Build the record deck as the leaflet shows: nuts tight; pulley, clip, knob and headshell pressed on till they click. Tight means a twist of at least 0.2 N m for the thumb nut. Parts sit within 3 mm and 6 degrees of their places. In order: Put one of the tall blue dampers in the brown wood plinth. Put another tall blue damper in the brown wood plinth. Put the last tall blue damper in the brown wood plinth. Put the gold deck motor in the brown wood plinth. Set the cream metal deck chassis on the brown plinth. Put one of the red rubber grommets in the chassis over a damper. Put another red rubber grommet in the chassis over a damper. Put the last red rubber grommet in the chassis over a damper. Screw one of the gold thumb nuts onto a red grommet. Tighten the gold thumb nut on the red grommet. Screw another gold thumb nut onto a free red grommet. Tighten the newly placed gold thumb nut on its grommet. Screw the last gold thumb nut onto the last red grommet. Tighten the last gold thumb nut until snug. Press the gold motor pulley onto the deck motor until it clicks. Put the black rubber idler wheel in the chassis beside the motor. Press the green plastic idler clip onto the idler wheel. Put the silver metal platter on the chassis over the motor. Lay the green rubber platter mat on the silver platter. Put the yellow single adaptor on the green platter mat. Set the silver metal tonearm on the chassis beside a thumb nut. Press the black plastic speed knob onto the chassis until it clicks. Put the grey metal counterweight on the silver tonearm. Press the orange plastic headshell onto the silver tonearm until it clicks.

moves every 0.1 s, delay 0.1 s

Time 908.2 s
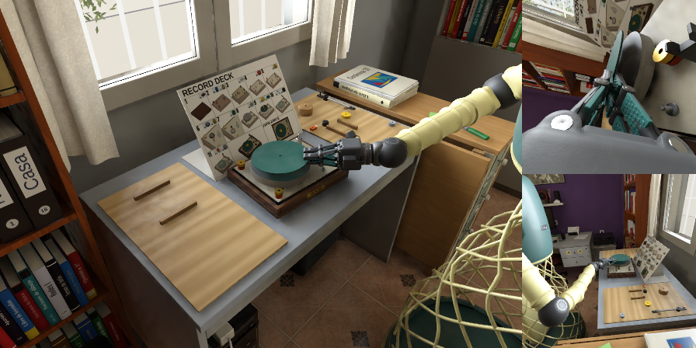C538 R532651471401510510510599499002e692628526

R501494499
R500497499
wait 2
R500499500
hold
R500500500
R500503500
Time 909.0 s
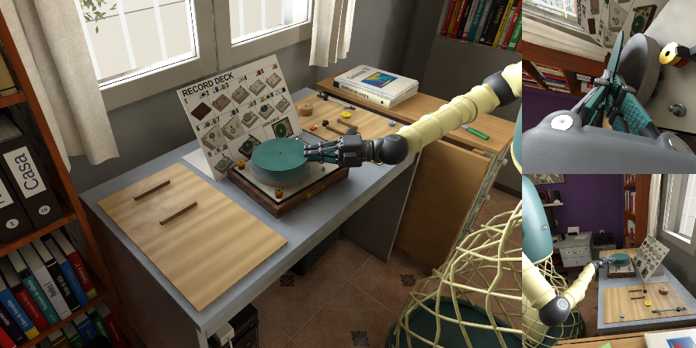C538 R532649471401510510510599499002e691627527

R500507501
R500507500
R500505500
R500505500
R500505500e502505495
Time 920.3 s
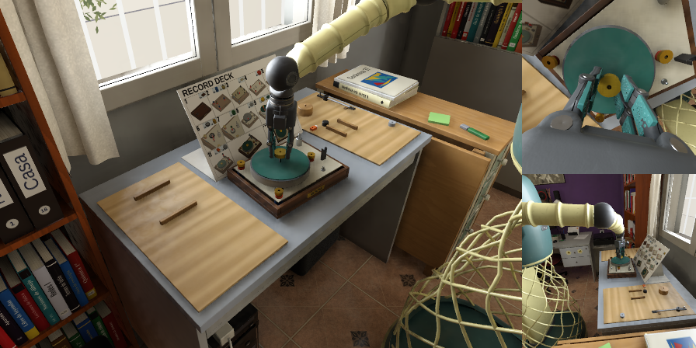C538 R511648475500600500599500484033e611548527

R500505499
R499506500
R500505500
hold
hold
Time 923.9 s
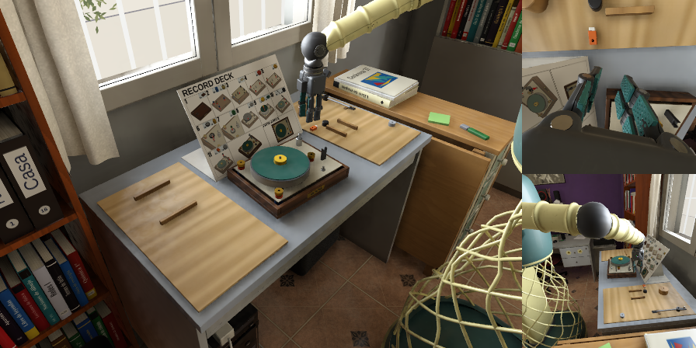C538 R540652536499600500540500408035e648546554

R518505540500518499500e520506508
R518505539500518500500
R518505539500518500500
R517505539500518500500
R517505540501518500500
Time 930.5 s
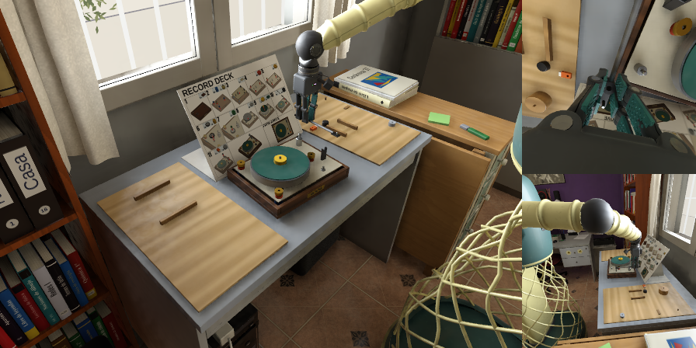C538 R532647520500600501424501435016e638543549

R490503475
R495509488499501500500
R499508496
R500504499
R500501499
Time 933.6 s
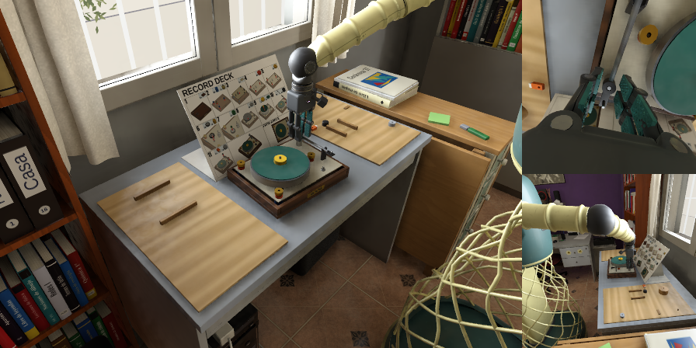C538 R529655510501600499423500436031e633549545

R501482501
R507481511500503500500
R514485523500506500507
R519497534500508500500e526499515
R522508540500509500500
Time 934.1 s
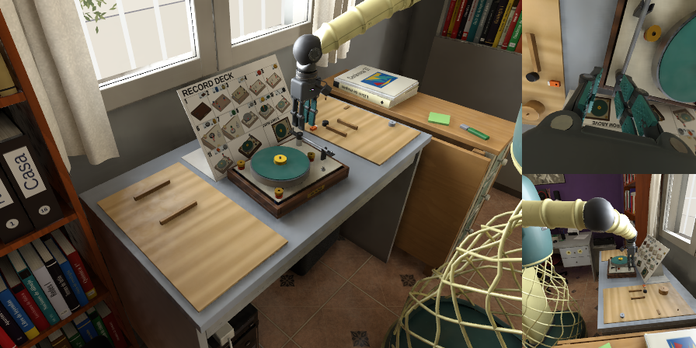C538 R533647517500600500419500441038e637543549

R524515542500509500500
R525516542500509500500
R526516542500510500500
R526514542501510500500
R524514542501510500500
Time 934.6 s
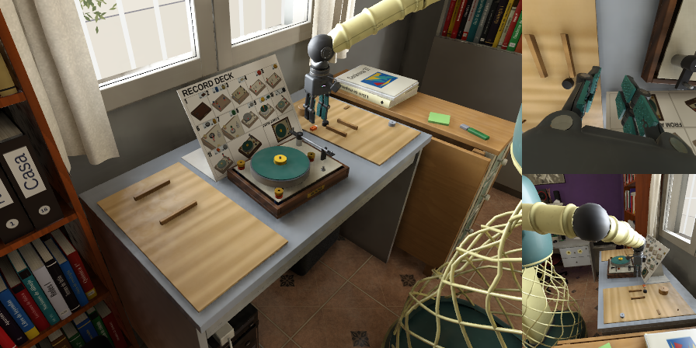C538 R548656543500600500409500458038e656547557

R522515540500509500500
R521516536500508500500
R518517530501507500500e517511504
R511516518501505500500
R504513507
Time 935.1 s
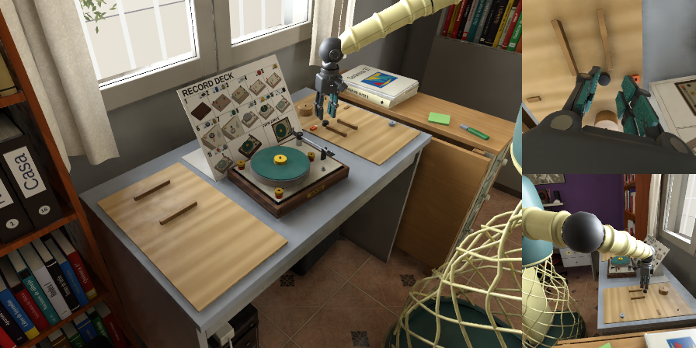C538 R558665560500600500404500472038e665552560

R501508501
R501504500
hold
hold
hold
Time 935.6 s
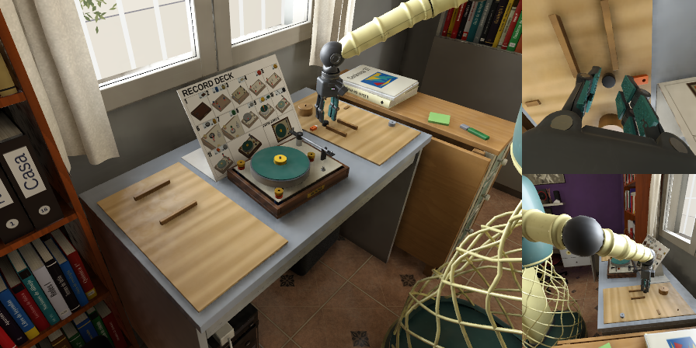C538 R559667561500600500404500472038e665554560

hold
R500507499
R501513500
R501513500
R499509500
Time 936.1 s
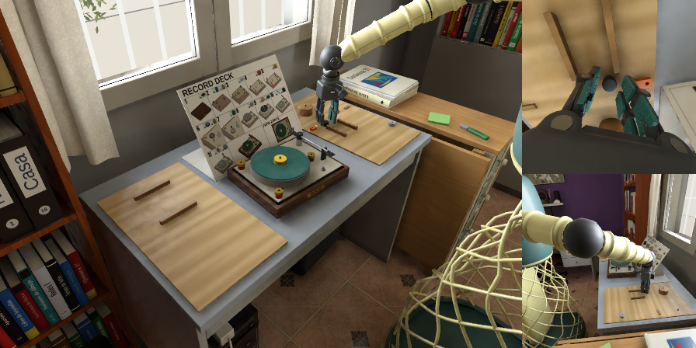C538 R559671561500600500404500472038e664555559

R500505499
hold
hold
R500500500500500500462
hold
hold
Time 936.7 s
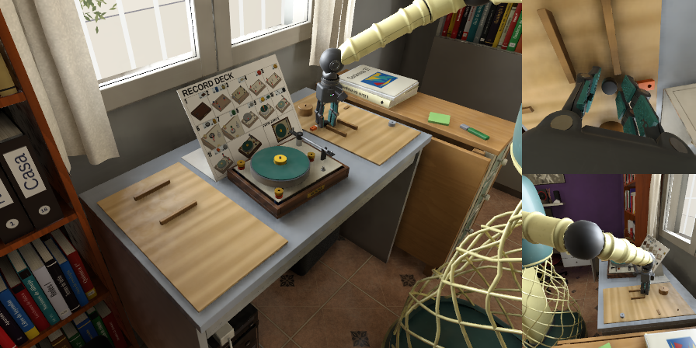C538 R559673561500600500404500472038e664557559

hold
R500499499
R500494499
R500488500
R500482500
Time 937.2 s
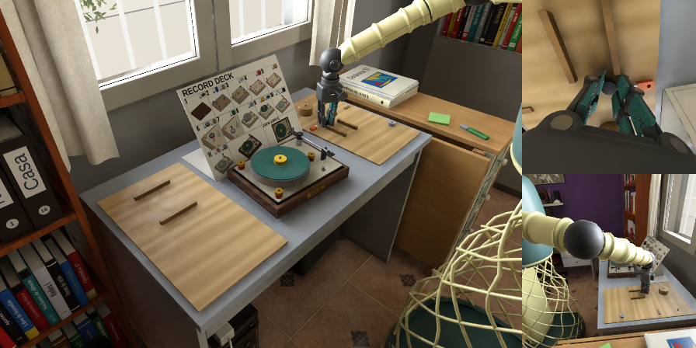C538 R559672561500600500404500472022e664556559

R500479500
R499483501
R500490500
R500495500
hold
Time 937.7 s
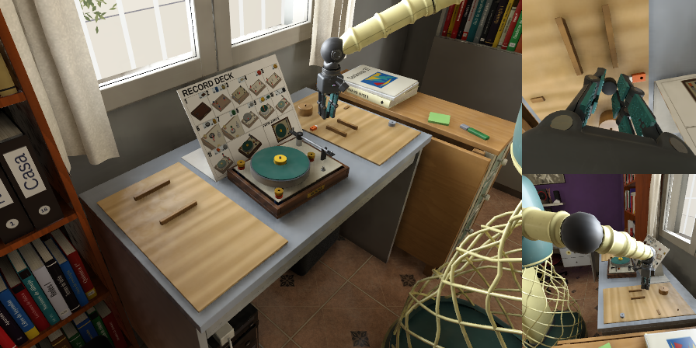C538 R559663561500600500404500472022e666551561

hold
hold
R499497491500498500500
R497494480500496500500
R495491469500494500500
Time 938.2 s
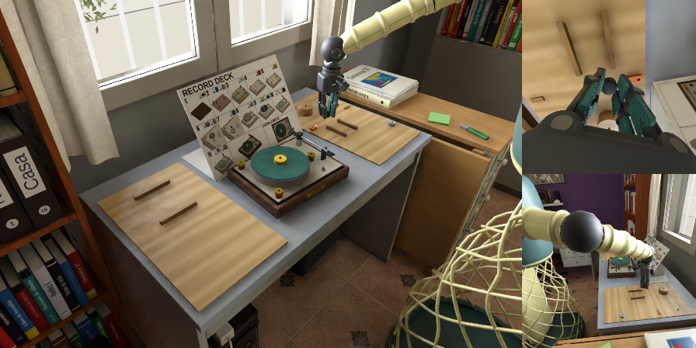C538 R558662558500600500405500470022e666550561

R494490459500492500500
R493489453500490499500
R492489452500490499500e488497496
R491489451499490500500e485497495
R491490451499490500500e482494494
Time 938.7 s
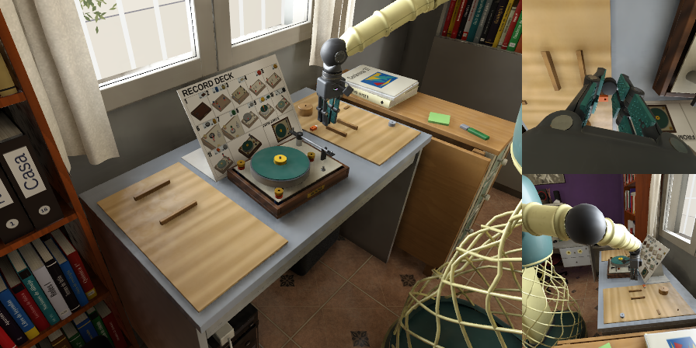C538 R555657535500600501411500455022e661546559

R491489450500490500500e480494493
R492489449500491500500e479495492
R491489450499491500500e478495491
R491488452499490500500e477495490
R491489451500490500500e475498488
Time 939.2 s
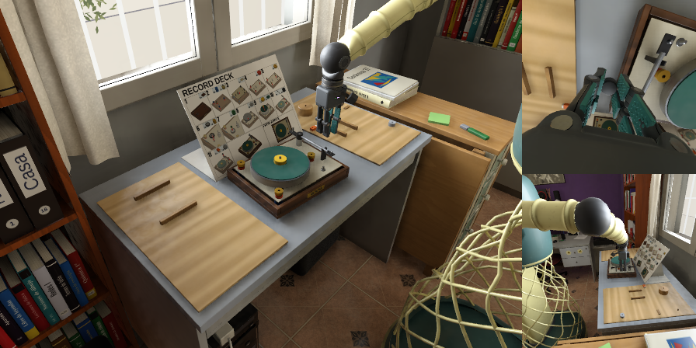C538 R549650505500600500422500437022e647542554

R491491450500490499500
R492493451500490499500
R492495453499490500500
R493502460499492500500
R494510469500494500500
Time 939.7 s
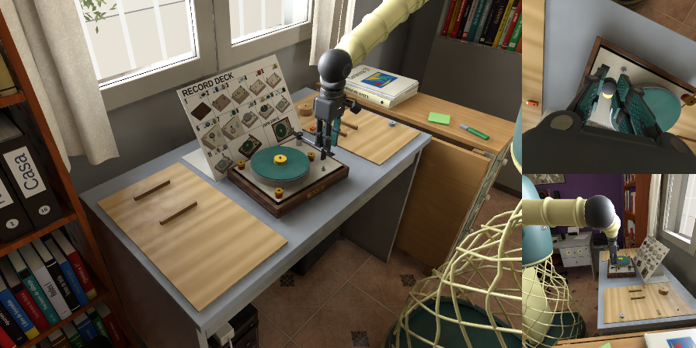C538 R545647481500600500434500425022e635542548

R496518483
R499521495499499501500
R500519500
R500514501500500500500
R500507500
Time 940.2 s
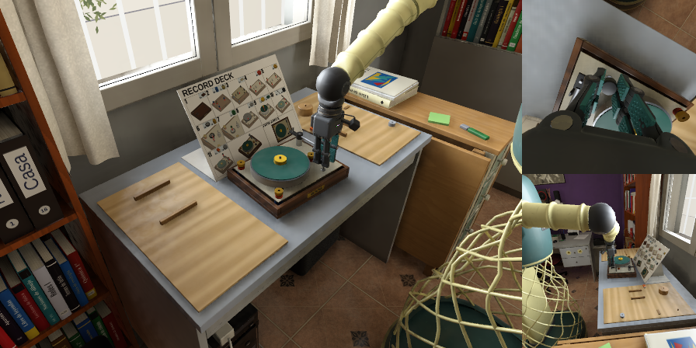C538 R544656475500600500437500422022e629548543

R500503500
hold
hold
hold
hold
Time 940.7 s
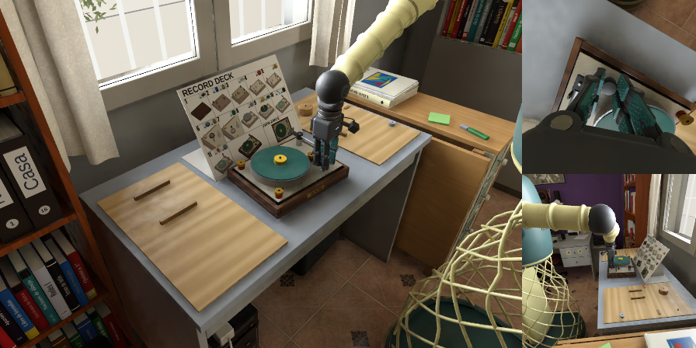C538 R544658475500600500437500422022e629549543

R500501500
R500502500
R500502500
R500503499
R500505499
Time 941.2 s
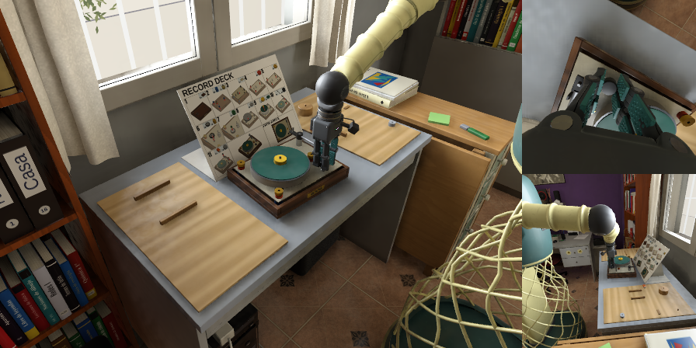C538 R544658475500600500437500422022e629549543

R500506500
R500504500
hold
hold
R500502500
R500504500
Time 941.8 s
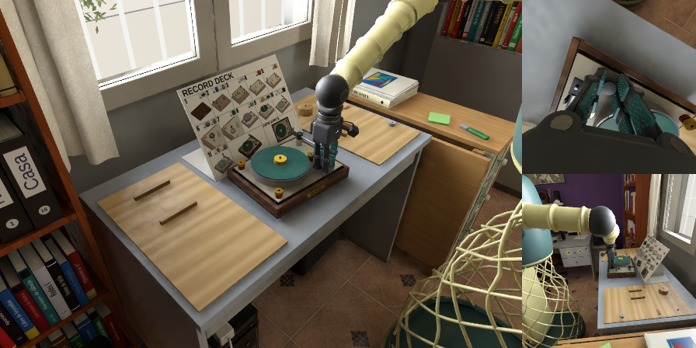C538 R544661475500600500437500422022e628551542

R500505501
R500505501
hold
hold
R500505501500500500515
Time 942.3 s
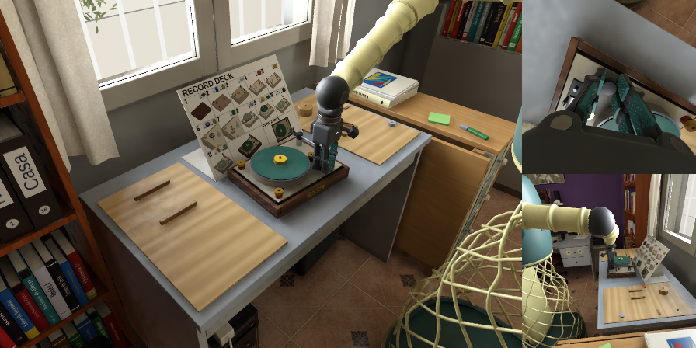C538 R544662475500600500437500422022e628551542

R500505501500500500510
hold
hold
hold
hold
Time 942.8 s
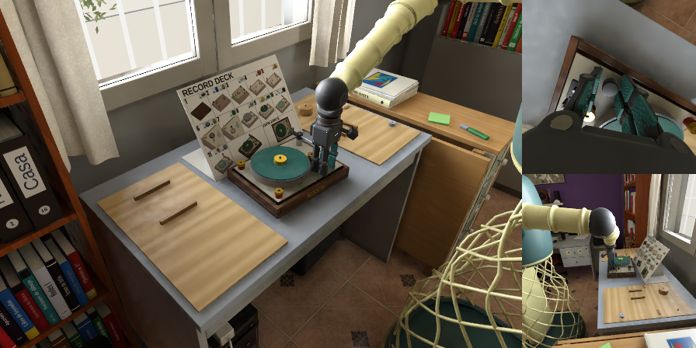C538 R544663475500600500437500422033e628552542

R500494500
R499485500
R500474500e504486505
R501464501e506479507
R510468511500500500505e515481512
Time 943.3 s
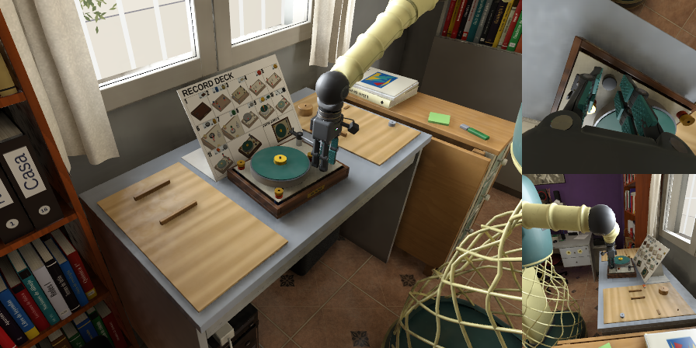C538 R544654475500600500437500422033e630546544

R523483525
R533498535
R535504538
R535507538
R535508538
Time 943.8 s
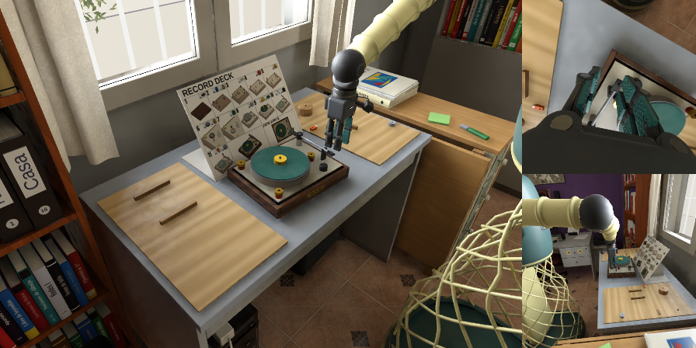C538 R557649489499600500437500422038e645541553

R536508539e543499517
R536508540e545499516
R537508539e545497514
R536507538e543498511
R535507537e542499509
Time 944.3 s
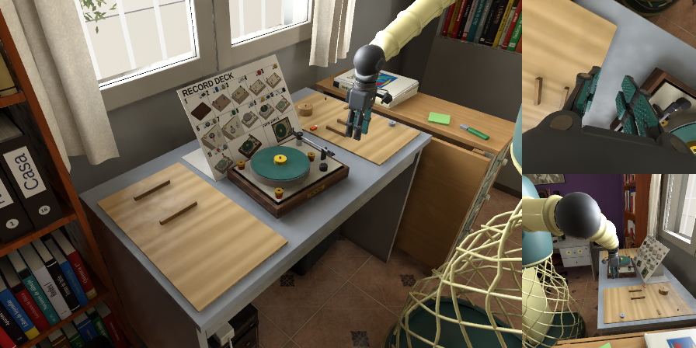C538 R579653513499600500437499422038e675539564

R535508537
R534508538
R535508538
R535509538
R534508538e538501501
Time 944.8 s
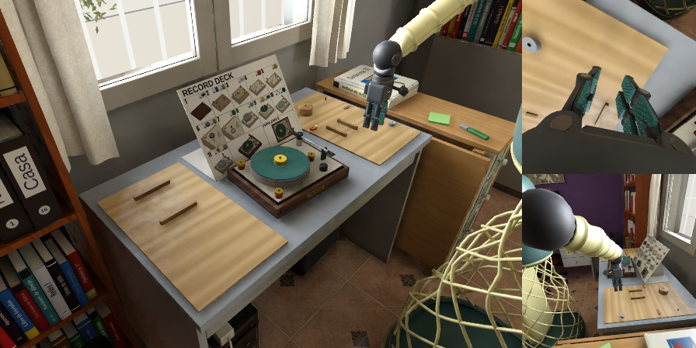C538 R596657532499600500437500422038e694538567

R534508538e538501500
R535508538e538500499
R534509536e535500498
R531510533e530502497
R522511524
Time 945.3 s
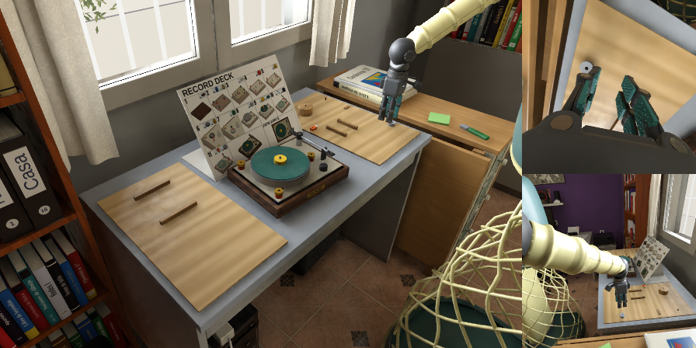C538 R616662553500600500437499422038e715538567

R510513511
R503511502
R499504500
R500501500
R500500500
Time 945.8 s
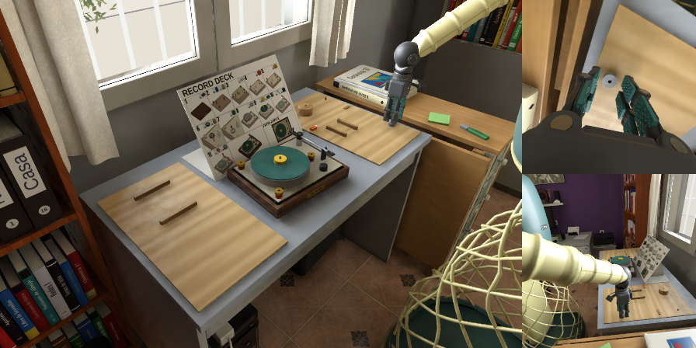C538 R622668560500600500437500422038e719540566

hold
hold
hold
R499505499
R499511500
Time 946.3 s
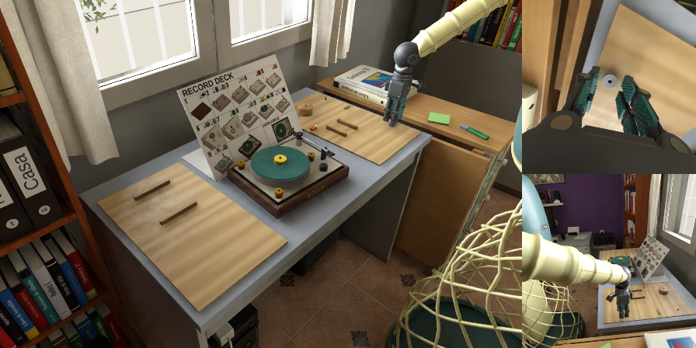C538 R622668560500600500437500422038e719541566

R499511500
R499508499
R500504499
R500501500
hold
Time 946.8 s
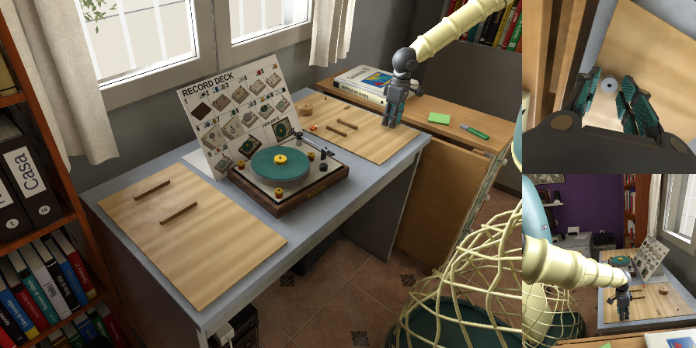C538 R621673560500600500437500422038e717543566

R500500500500500500462
hold
hold
hold
R499496500
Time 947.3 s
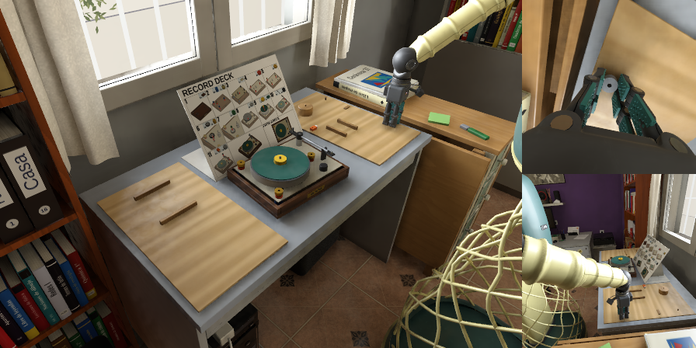C538 R621673560500600500437500422023e717543566

R499490500
R499484500
R500480499
R500481499
R500486500
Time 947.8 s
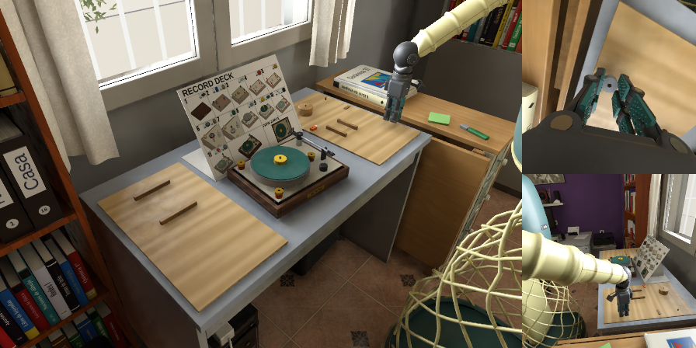C538 R621665560499600500437500422023e720538566

R500492499
hold
R499499500
hold
hold
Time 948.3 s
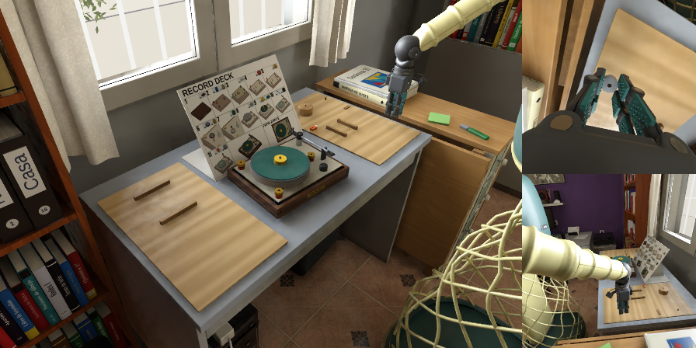C538 R621663560500600500437500422023e720537566

R491497496
R480495491500501500500
R468493486500502499500e473501503
R458491482500502500500e464503502
R454489480501502500500e459501502
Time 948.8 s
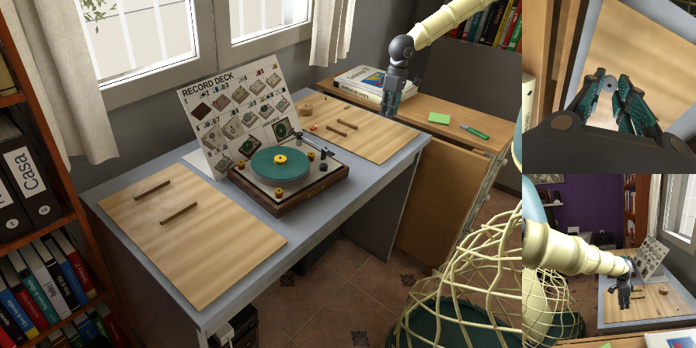C538 R613661556500600500436500423023e713537567

R453488481501503500500e456499500
R454491479
R452490480500502501500
R453494478500503501500
R452492479500503500500
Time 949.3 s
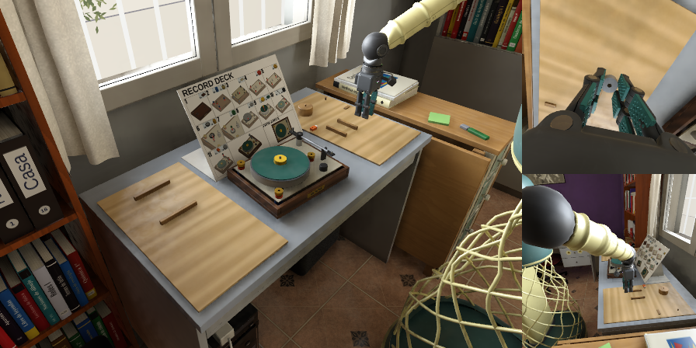C538 R587656545500600500433500426023e689537566

R452492480500502500500
R452493480500502500500e458504490
R453492480500502501500e458506488
R453489480500502501500e460503487
R452488479501503501500e459501485
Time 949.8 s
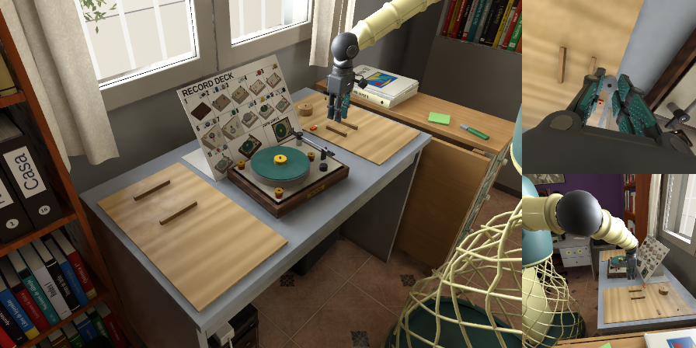C538 R558651533501600500429500429023e659539559

R453489477500503500500
R453489478500502500500
R454491479500502501500
R458493480501502501500
R464496483501502501500
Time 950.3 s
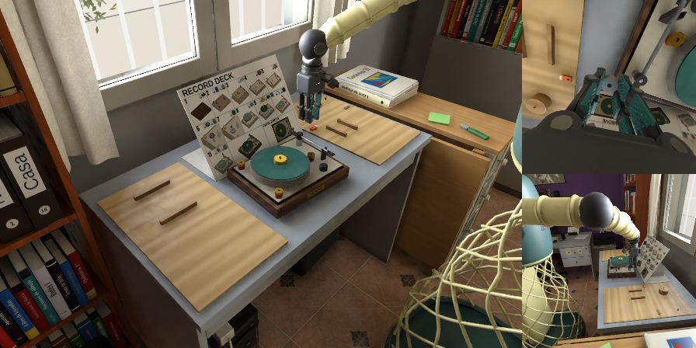C538 R534646522501600500426500433023e641540551

R476503488
R490508495
R498507499
R499503500
hold
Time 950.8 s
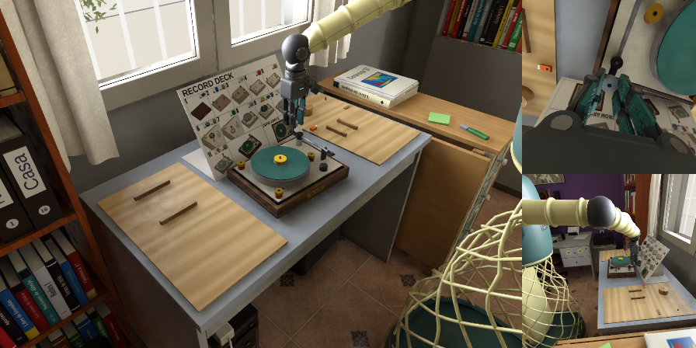C538 R523647517500600500425500434023e630543544

hold
hold
hold
hold
hold
